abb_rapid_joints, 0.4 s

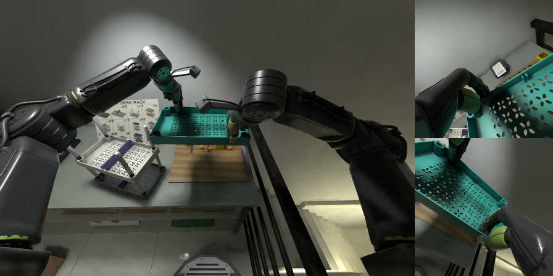R joints 86 30 -62 123 62 -112 79, 427 -83 386, 0 0 -100, 100 0 0, 0, tips 16 39 124, 24 52 125, 7 52 125, -10 43 56, -22 42 51. L joints 94 29 -75 83 62 -85 52, 611 117 388, 0 0 -100, -100 0 0, 0, tips 14 -39 124, 24 -52 125, 6 -52 125, -10 -43 56, -22 -42 51. Torso joints 474. Base. Head 0 43. Camera 108 -5 688, 73 0 -68, 0 -100 0
T_ROB_R: MoveAbsJ [86.0,29.6,-61.8,123.3,61.8,-112.0,79.2], vmax, fine, tool0;
T_ROB_R: g_MoveTo 0.0;
T_ROB_R: Set_thumb [15.9,38.6,124.2];
T_ROB_R: Set_index [23.7,52.0,125.4];
T_ROB_R: Set_middle [6.8,52.1,125.0];
T_ROB_R: Set_ring [-10.0,43.2,56.0];
T_ROB_R: Set_little [-21.8,41.8,50.5];
T_ROB_L: MoveAbsJ [94.1,28.6,-75.1,82.9,61.9,-84.6,52.1], vmax, fine, tool0;
T_ROB_L: g_MoveTo 0.0;
T_ROB_L: Set_thumb [14.3,-38.6,123.6];
T_ROB_L: Set_index [23.5,-51.8,125.3];
T_ROB_L: Set_middle [5.7,-52.0,124.6];
T_ROB_L: Set_ring [-9.9,-43.1,56.2];
T_ROB_L: Set_little [-21.7,-41.6,50.9];
Set_torso [474.4];
Set_base [0.0,0.0,0.0];
Set_head [0.0,42.9];

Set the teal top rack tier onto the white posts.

T_ROB_R: MoveAbsJ [86.0,29.6,-61.8,123.1,61.8,-112.0,79.1], vmax, fine, tool0;
T_ROB_R: g_MoveTo 0.2;
T_ROB_R: Set_thumb [18.0,51.2,119.9];
T_ROB_R: Set_index [22.1,46.2,122.9];
T_ROB_R: Set_middle [5.5,45.7,121.8];
T_ROB_R: Set_ring [-10.2,42.6,55.7];
T_ROB_R: Set_little [-21.4,41.8,50.5];
T_ROB_L: MoveAbsJ [94.0,28.5,-75.1,82.9,62.0,-84.6,52.0], vmax, fine, tool0;
T_ROB_L: g_MoveTo 0.3;
T_ROB_L: Set_thumb [14.9,-51.4,118.8];
T_ROB_L: Set_index [21.8,-44.9,122.6];
T_ROB_L: Set_middle [5.4,-46.5,121.8];
T_ROB_L: Set_ring [-10.1,-42.6,55.9];
T_ROB_L: Set_little [-21.3,-41.6,50.8];
Set_base [-5.9,70.6,-2.3];
Set_head [0.1,42.9];
